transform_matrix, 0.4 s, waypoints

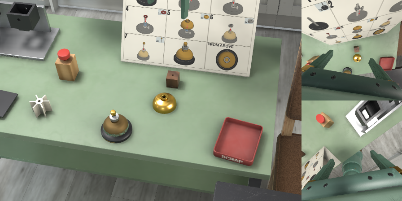R 469 -105 254, 0 0 -100, 0 -100 0, 110. L 417 263 254, 0 0 -100, 0 100 0, 110. Base. Camera 1276 956 1114, -48 -45 -75, -63 78 -6
right matrix: 1.000 0.000 -0.001 0.469 0.000 -1.000 0.000 -0.105 -0.001 0.000 -1.000 0.254; gripper: 0.110
left matrix: -1.000 -0.001 -0.001 0.417 -0.001 1.000 -0.001 0.263 0.001 -0.001 -1.000 0.254; gripper: 0.110
base: 0.000 0.000 0.000

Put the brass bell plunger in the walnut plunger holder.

left matrix: -1.000 -0.001 0.000 0.417 -0.001 1.000 -0.001 0.263 0.000 -0.001 -1.000 0.254
base: 0.026 0.041 -0.216
